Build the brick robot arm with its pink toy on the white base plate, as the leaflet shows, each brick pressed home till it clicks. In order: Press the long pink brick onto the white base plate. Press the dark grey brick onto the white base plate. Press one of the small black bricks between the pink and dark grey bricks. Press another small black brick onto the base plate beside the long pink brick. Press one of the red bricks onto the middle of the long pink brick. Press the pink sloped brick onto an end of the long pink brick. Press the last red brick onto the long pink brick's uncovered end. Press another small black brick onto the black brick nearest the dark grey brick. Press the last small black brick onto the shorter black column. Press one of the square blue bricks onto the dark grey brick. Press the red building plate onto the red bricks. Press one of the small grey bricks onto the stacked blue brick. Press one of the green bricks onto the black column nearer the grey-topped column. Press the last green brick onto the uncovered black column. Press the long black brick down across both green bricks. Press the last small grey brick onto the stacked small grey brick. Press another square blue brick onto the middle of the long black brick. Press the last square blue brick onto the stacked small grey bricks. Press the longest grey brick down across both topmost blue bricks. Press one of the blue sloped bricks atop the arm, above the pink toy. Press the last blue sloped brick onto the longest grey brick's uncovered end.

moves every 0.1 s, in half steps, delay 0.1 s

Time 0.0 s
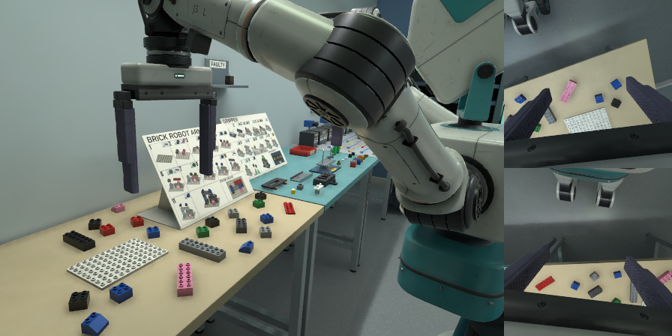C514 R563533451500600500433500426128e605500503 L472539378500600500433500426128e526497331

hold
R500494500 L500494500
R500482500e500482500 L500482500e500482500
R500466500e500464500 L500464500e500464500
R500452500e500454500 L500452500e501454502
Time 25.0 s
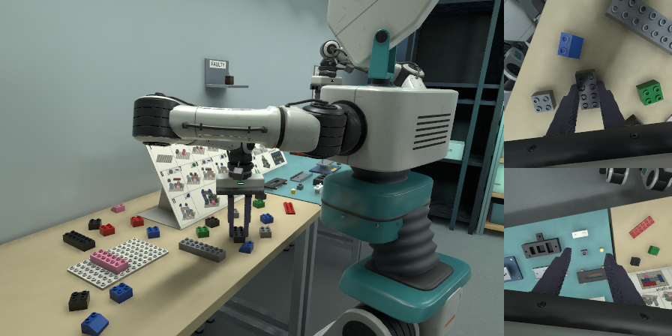C514 R571538568500600500424500435057e642493563 L497606469500600500401500488030e459519407

L496478498500498500500
L488458496500494500500
L457452484500482500500
L424454472500468500500
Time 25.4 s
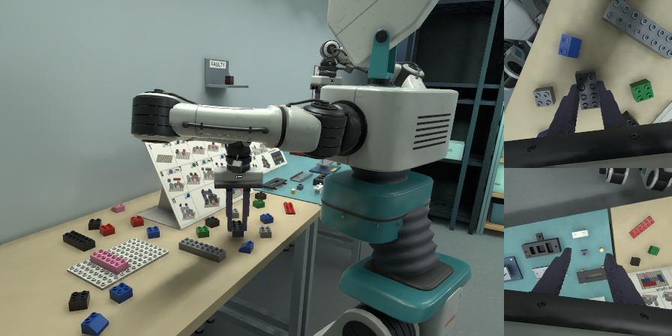C514 R571538568500600500424500435057e642493563 L494600468500600500401500485030e459518405

L400468460500456500500
L386482455498448501500
L380492454498446501500
L380498454499446503500
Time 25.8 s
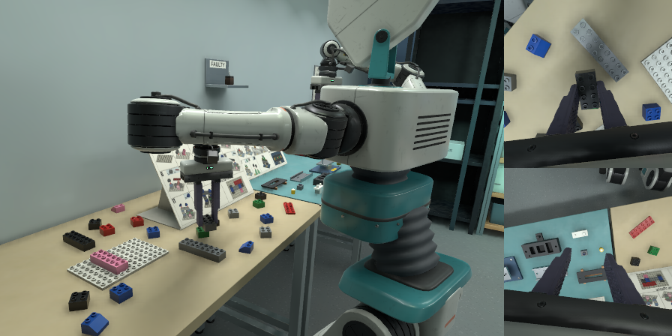C514 R571538568500600500424500435057e643493563 L469594459501600501415501448030e465519383

L379504452499444503500
L382508453499446503500
L392516458498456501500
Re502500499 L409524467499468503500e500496500
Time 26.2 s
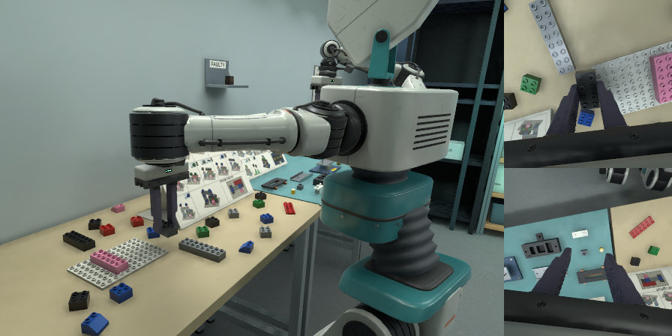C514 R571538568500600500424500435057e643493563 L447595450501600501438501422030e468520378

L442530479499482503500
L471530492
L492522498
L498508501
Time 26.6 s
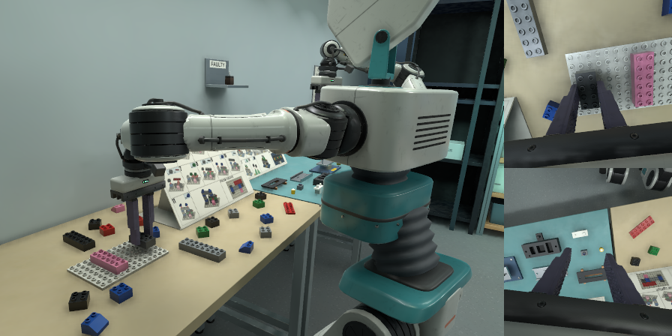C514 R571538568500600500424500435057e642493563 L436601445500600500447500415030e468520378

hold
hold
L498508501500498500500
L498516501
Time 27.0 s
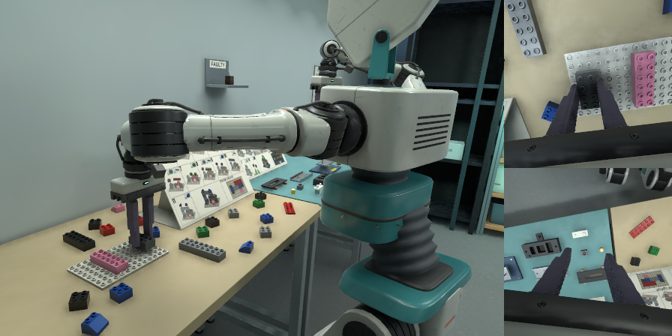C514 R571538568500600500424500435057e642493563 L436602446500600501447500415030e468520378

L501512502
L502504503
L498502501
L495502496
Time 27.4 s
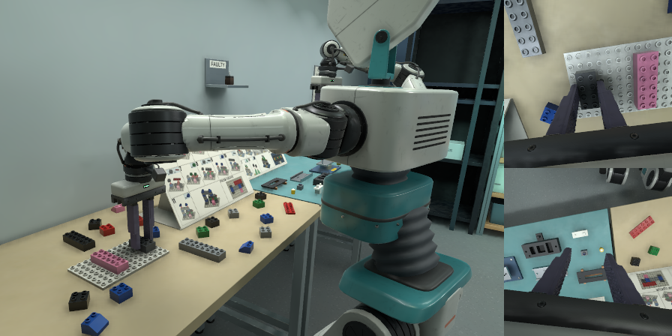C514 R571538568500600500424500435057e642493563 L436604446500600500448500415030e467521379

L499502498
L504504500
L504508500
L500514500
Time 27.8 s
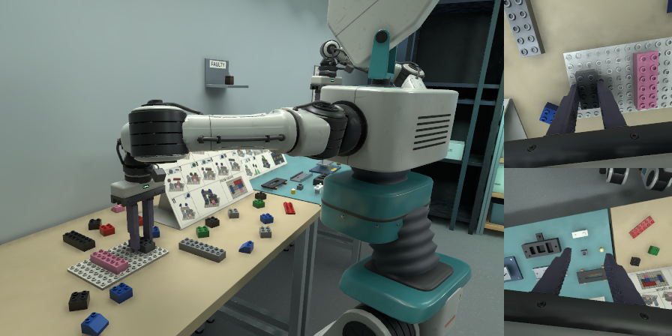C514 R571538568500600500424500435057e642493563 L436604446499600501448500415030e467521379

L499520498
L499524498
L499530498
L499530498
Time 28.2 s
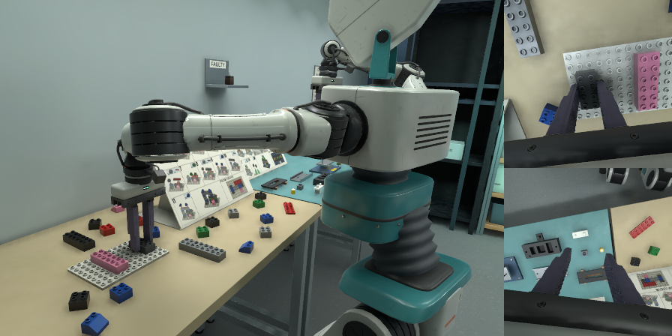C514 R571538568500600500424500435057e643493563 L436605446500600501448500415030e467521379

hold
L499530498
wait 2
L502516499
L502504499501500502514
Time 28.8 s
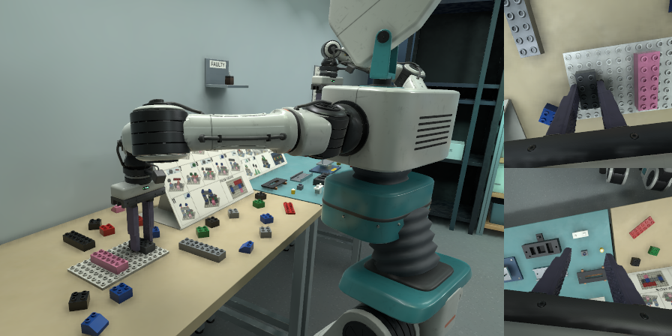C514 R571538568500600500424500435057e642493563 L436605446500600501448500415030e467521380

L502502499501500502513
hold
L500502500
L498496501
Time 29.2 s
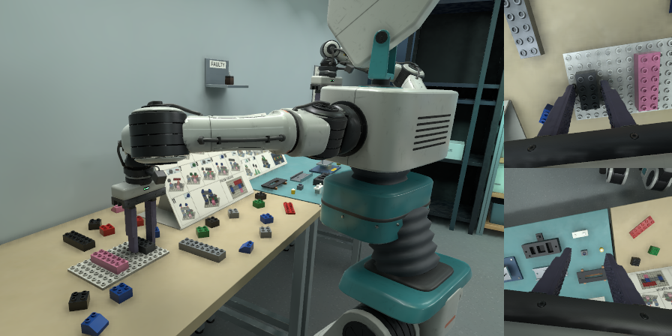C514 R571538568500600500424500435057e642493563 L436605446499600501448500415044e467521379

L501478502
L507462507500502500513
L529460532500504500500
L554470561500508500500
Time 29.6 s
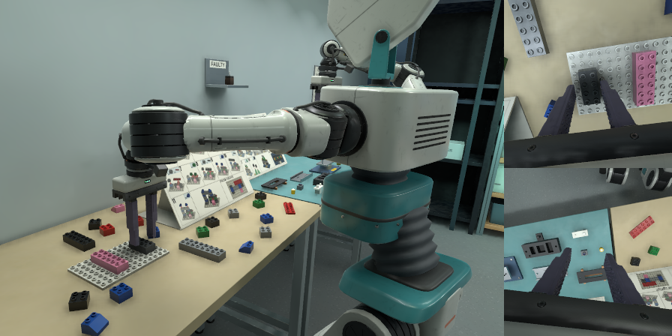C514 R571538568500600500424500435057e642493563 L437600447499600501447500415043e468521378

L576480582499514498500
L588490594499516498500e473478571
L594496599499518498500e472476585
L593498598500518500500e477480592
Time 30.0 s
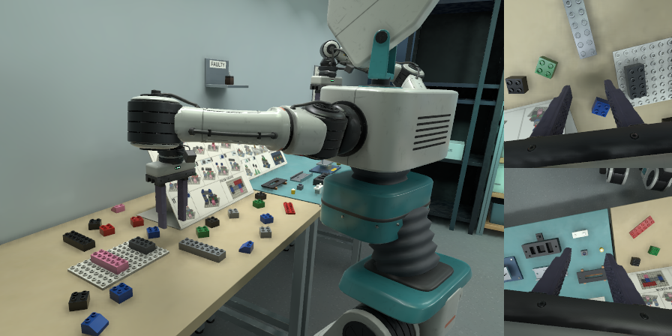C514 R571538568500600500424500435057e642493563 L454596465499600500439500421056e463517389

L587500592502516499500e483486595
L579500583502514499500e490490591
L560502564501510497500e496494573
L540502541
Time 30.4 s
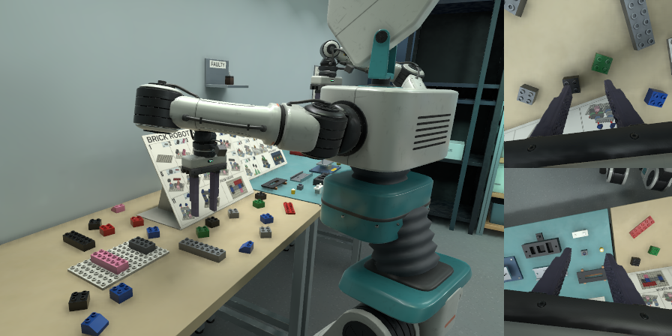C514 R571538568500600500424500435057e642493563 L473596486499600500430499429056e459513413

L518500522
hold
L500500500
hold
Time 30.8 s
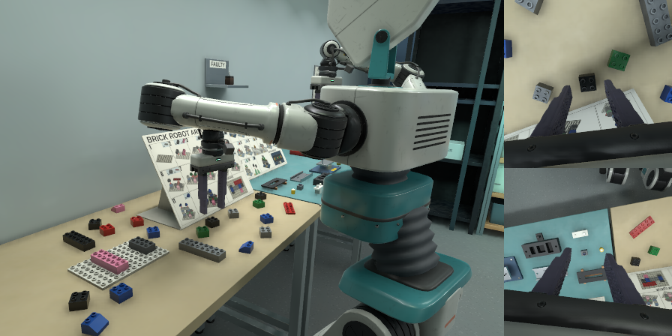C514 R571538568500600500424500435057e642493563 L476596489500600500429500429056e459513417

hold
hold
L500520500500502500500
L501538502
L499546503
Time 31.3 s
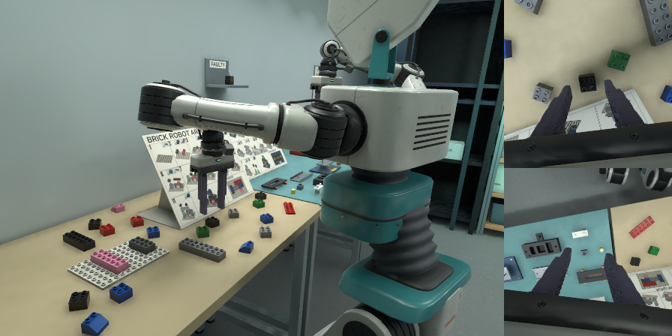C514 R571538568500600500424500435057e643493563 L476599488500600500429500430056e459515417

L501540502
L500526500
L500514500501500502460
L500506500501500502460
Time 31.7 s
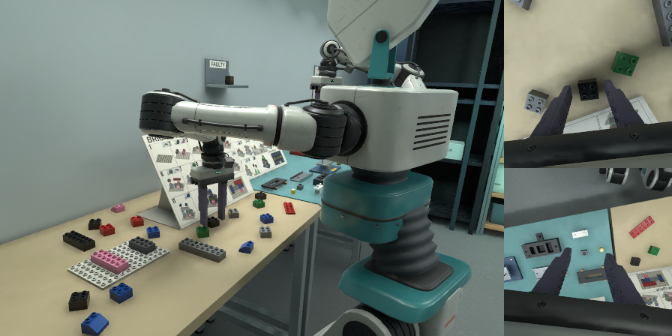C514 R571538568500600500424500435057e642493563 L476605489500600500429500430056e459518418

L500502500500500500460
hold
L500498500500500500460
L502498499500500500467
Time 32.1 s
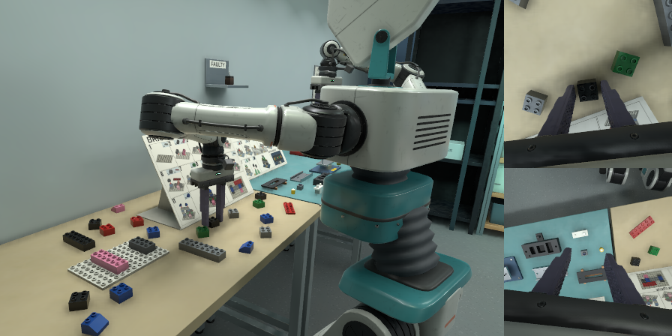C514 R571538568500600500424500435057e643493563 L476606489500600501429500430033e459518418

L500496500
L497478499500502500500
L493458493500506500500
L474446469500522500500
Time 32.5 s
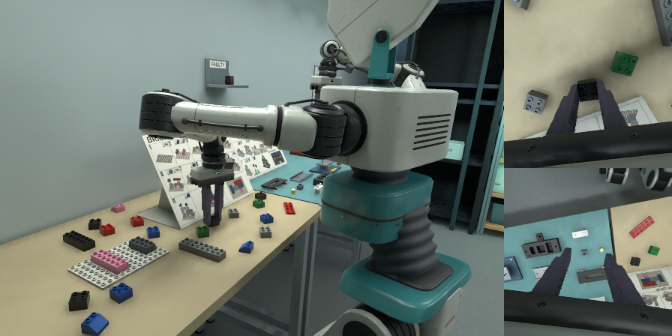C514 R571538568500600500424500435057e642493563 L476603489500600501428500431030e459516416

L451446443499540498500e504480427
L433458422499556498500e510490405
L423474409498566501500e515506399
L418488405498572501500e521514407
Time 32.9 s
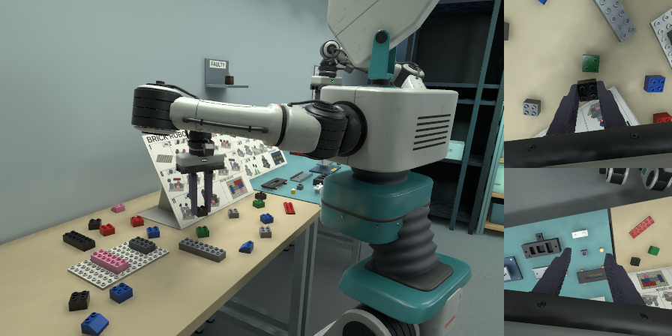C514 R571538568500600500424500435057e642493563 L466593478500600501412501452030e460514403

L417496403498572501500e525518414
L416500401498572501500e528516424
L416502401498572501500
L418508405498572501500
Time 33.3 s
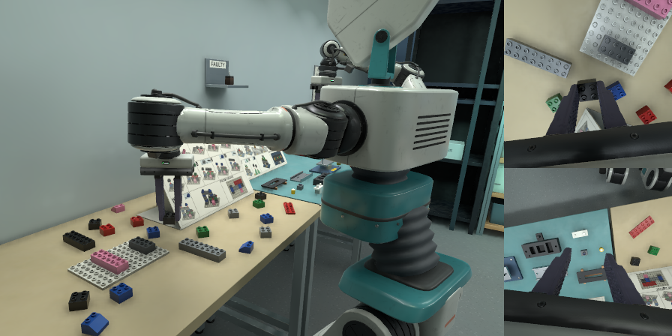C514 R571538568500600500424500435057e643493563 L446592454501600501401501511030e467519380

L420514408499566503500
L433522422499548503500
L450530442498528501500
L472538470498512501500
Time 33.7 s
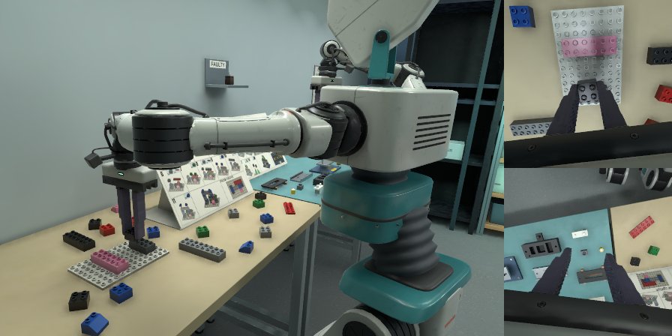C514 R571538568500600500424500435057e643493563 L432594437501600501412501548030e471521373

L490538492
L499524498
hold
hold
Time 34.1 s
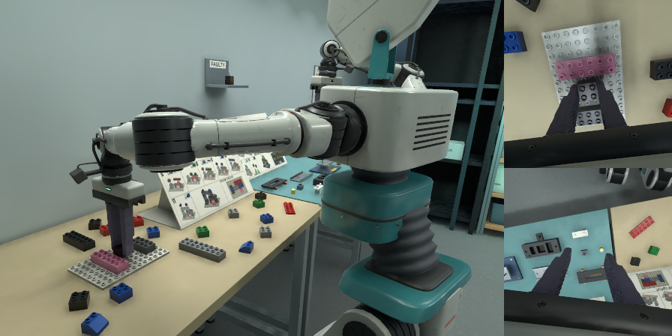C514 R571538568500600500424500435057e643493563 L428601433501600500415501552030e471522373

hold
L497504499
L495510496
L496510493
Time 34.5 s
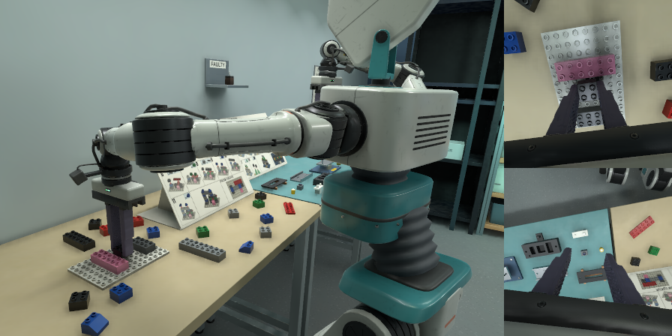C514 R571538568500600500424500435057e642493563 L428602433501600500415501552030e471522373

L497506495
L496504500
L495504503
L500502500
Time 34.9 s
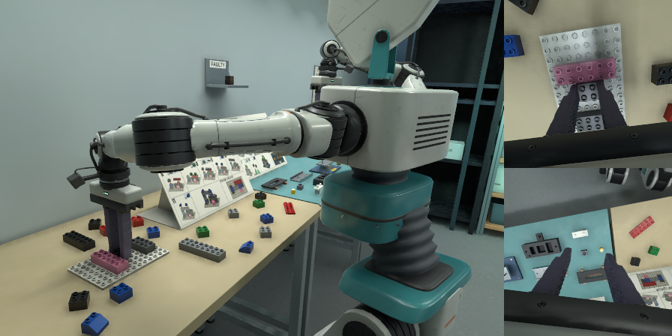C514 R571538568500600500424500435057e642493563 L427604432501600500415501552030e471522373

L505504497
L503510498
L500516500
L500522500500500500500
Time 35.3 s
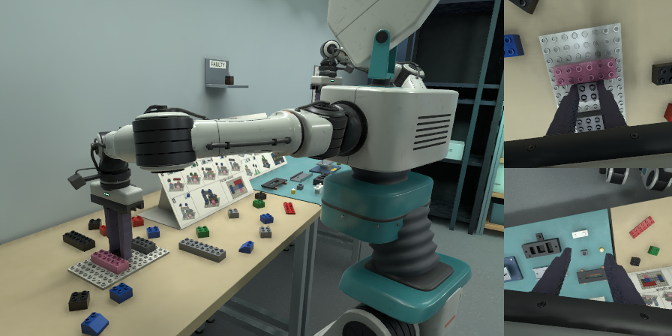C514 R571538568500600500424500435057e642493563 L427604432500600500415500552030e471522373

L500524500
L500522500
hold
hold
L500512500
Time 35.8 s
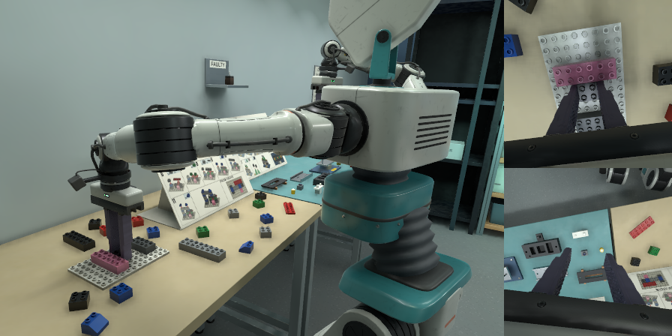C514 R571538568500600500424500435057e642493563 L427605432500600500415500552030e471522373

L502504499502500499514
L502502499502500499513
hold
hold
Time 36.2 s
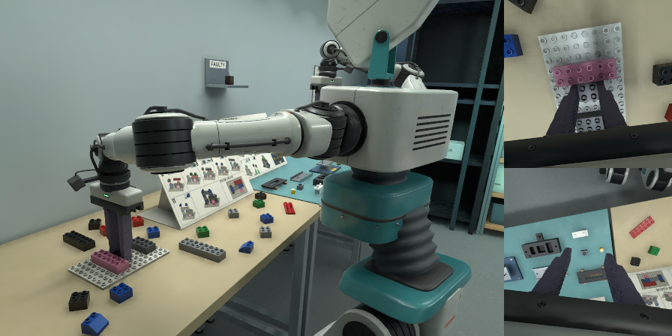C514 R571538568500600500424500435057e642493563 L427605432501600501415500552030e471522372

hold
hold
L500496500
L500480500
L500462493500504500513
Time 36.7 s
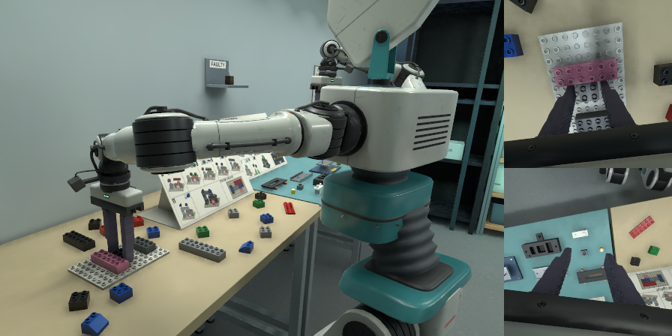C514 R571538568500600500424500435057e642493563 L427605432501600501415500552043e471522372

L496462463500518500500
L491470428500536500500
L487480395500556500500
L487490376498570501500e553520444
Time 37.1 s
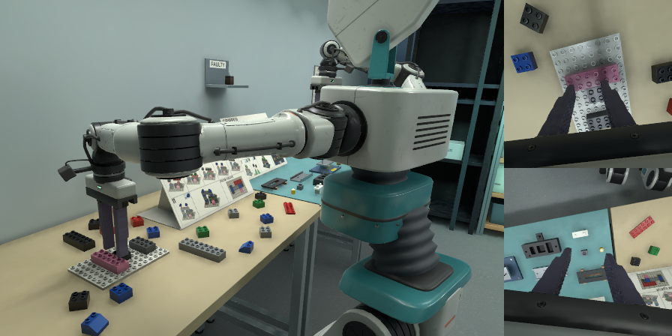C514 R571538568500600500424500435057e642493563 L426597421501600501427500568056e478524363

L488496378497570499500e550522451
L490498391497562499500e539518464
L491500416498542501500e529510475
L493500446500520500500e519510486
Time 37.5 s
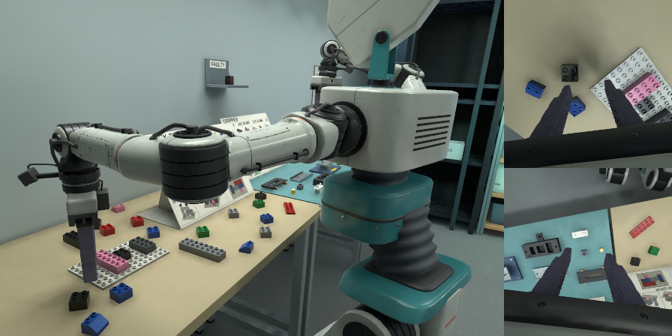C514 R571538568500600500424500435057e642493563 L424596398501600500462500593056e485527356

L496500474e507506496
L498502492498502501500e502502499
Le500500500
hold
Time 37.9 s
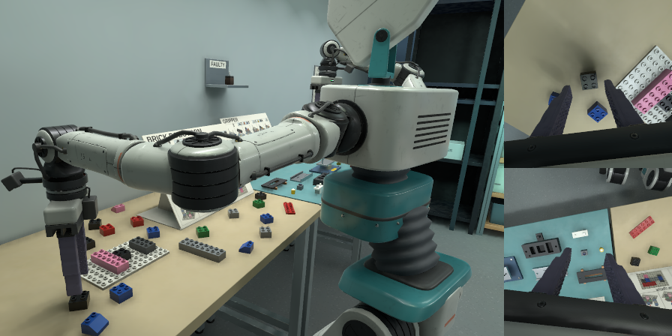C514 R571538568500600500424500435057e643492563 L423596391501600500471500596056e488528354

hold
L499520503
L498538504
L498544504
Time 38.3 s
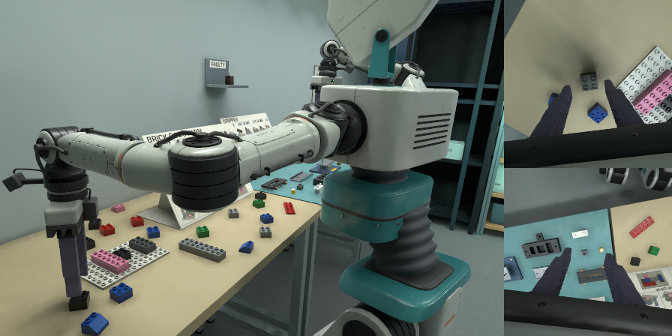C514 R571538568500600500424500435057e643492563 L423599391500600500471500596056e488528354

L498540501
L498526501
L500512500500500500460
L501506502500500500460
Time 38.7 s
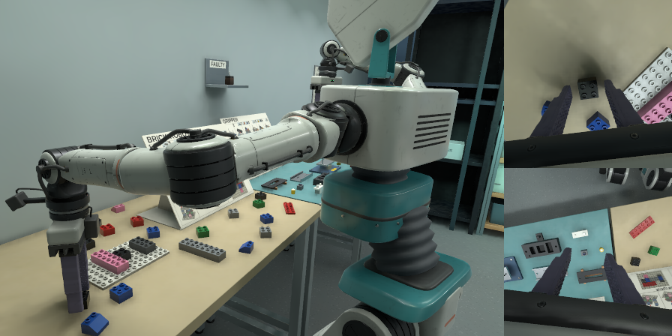C514 R571538568500600500424500435057e643492563 L422605392501600500471500596056e487528355

L501502502500500500460
hold
L500498500500500500460
L500500500500500500490
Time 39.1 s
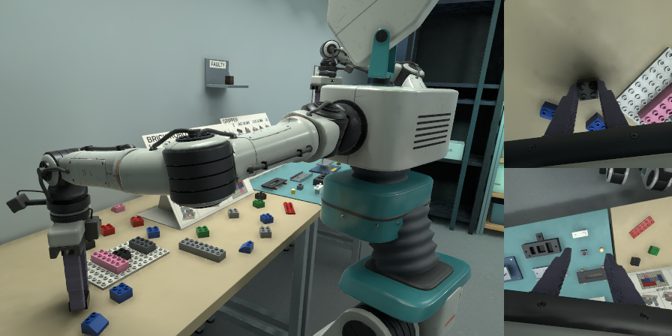C514 R571538568500600500424500435057e643492563 L423606392501600500471501596031e487528355

L500496500500500500490
L500480500500496500490
L498460508500488500500
L495452534500466500500
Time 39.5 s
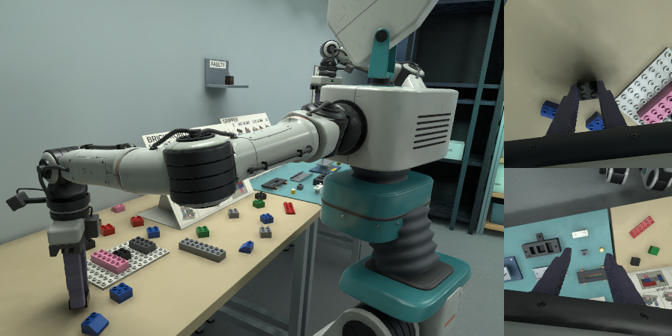C514 R571538568500600500424500435057e643492563 L422603392500600500469500595030e487527355

L489456563500442500500
L486472584500428500500
L485492594500424500500
L488508583500440500500
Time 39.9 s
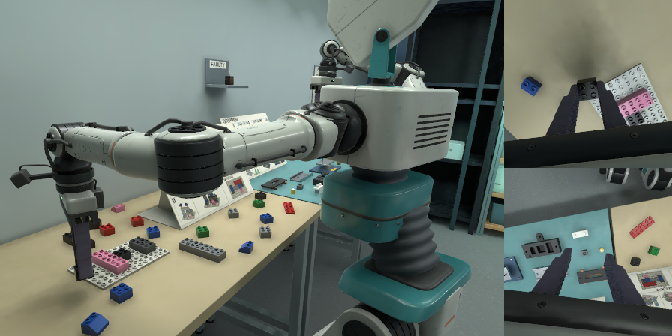C514 R571538568500600500424500435057e643492563 L421595404500600500437500577030e481525360

L491516562502460499500
L494526532503480501500
L497532511
L500522500500500500500
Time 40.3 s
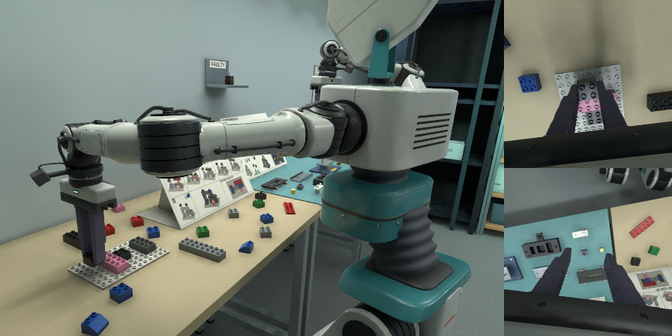C514 R571538568500600500424500435057e643492563 L418599417501600500415500553030e474522368

hold
L500500500
hold
L500502500
L500506504
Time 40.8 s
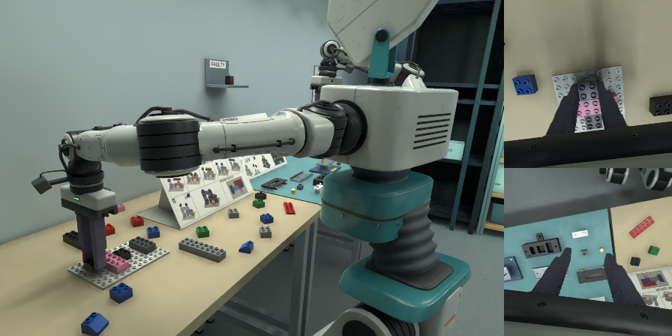C514 R571538568500600500424500435057e643492563 L418602417501600500415500553030e474522368

L504510510500498500500
L504508507
L503506505
L503504501
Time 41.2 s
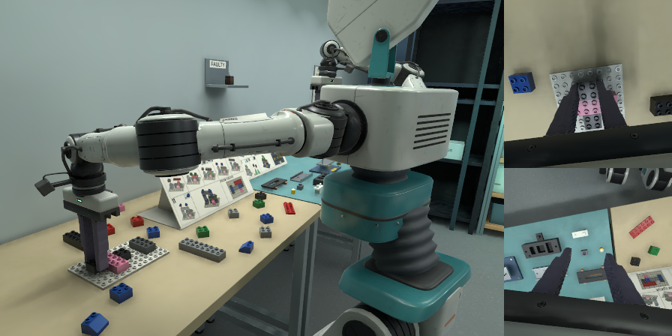C514 R571538568500600500424500435057e643492563 L419603419501600500415500552030e473522369

L503504498
L500502500
L497504502
L497510502
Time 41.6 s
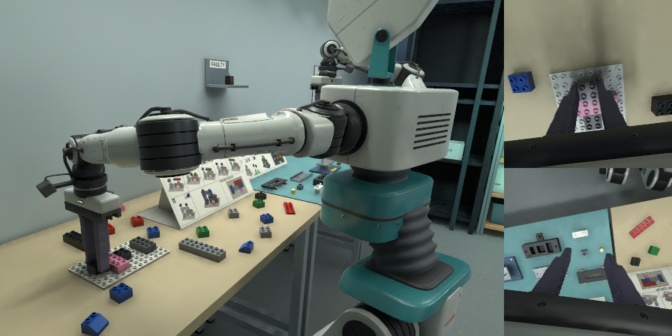C514 R571538568500600500424500435057e643492563 L419604419501600500415500552030e473522369

L500516500
L501522497
L501522497
L501524497
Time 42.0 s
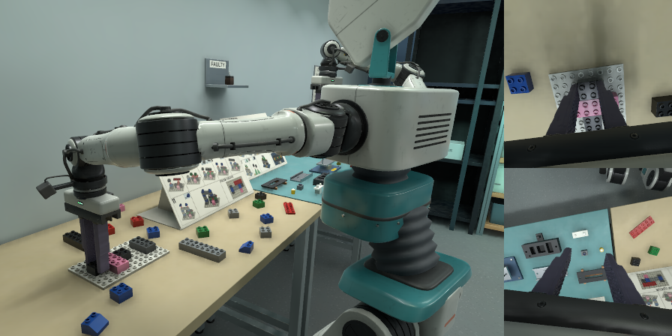C514 R571538568500600500424500435057e643492563 L419605419500600500415500552030e473522369

hold
hold
L502514499
L502504499500500500514
L502502499502500499513
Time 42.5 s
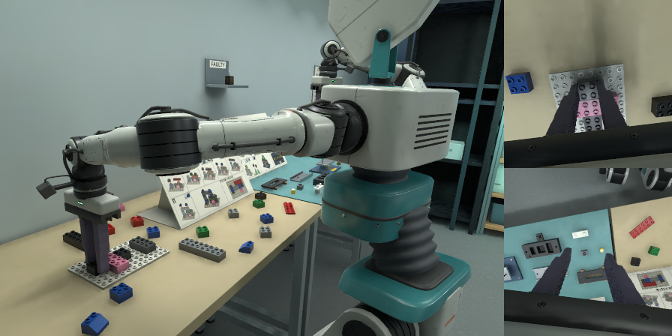C514 R571538568500600500424500435057e643492563 L419605419500600500415500552030e473522370

hold
L500500500500500500500
L500496500
L501480502
